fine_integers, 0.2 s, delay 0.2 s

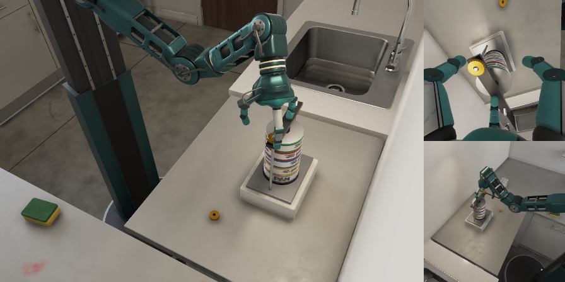R 617 136 286, 0 0 -100, -82 57 0, 114, tips 0 -66 153, 56 32 153, -56 33 153. Base. Camera 1064 -404 932, -56 43 -71, 66 74 -7
61734,13623,28572,-14497,27868,-13,11403,0,-6604,15275,5614,3241,15269,-5636,3254,15263,0,0,0

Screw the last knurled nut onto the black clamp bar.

61726,13363,28575,-14485,27865,5,11443,0,-6566,15280,5612,3203,15282,-5614,3254,15273,16,0,1
